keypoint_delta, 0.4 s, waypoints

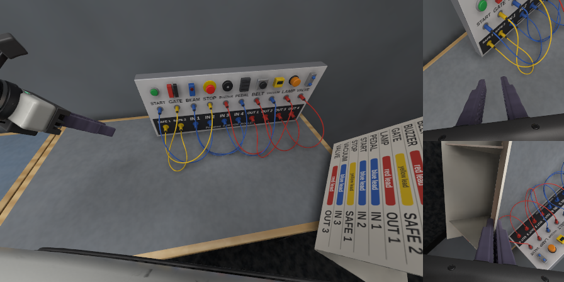R 496 244 144, -29 85 44, -72 -50 48, 3. L -287 283 285, 26 84 48, 88 0 -47, 30. Base. Head 6 50. Camera 508, 0 76 65, 100 0 0

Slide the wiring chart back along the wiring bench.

R506499485472498483475502471 L500500500500501500500501499 B500500500
